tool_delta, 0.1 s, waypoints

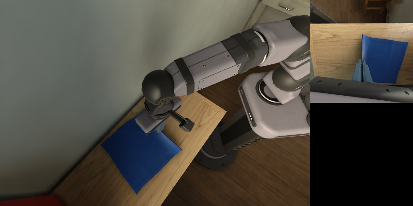R 3 560 172, 0 100 0, -75 0 -66, 3. Camera 1664, -2 90 43, 100 2 0

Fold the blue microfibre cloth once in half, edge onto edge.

R500511495500500500499
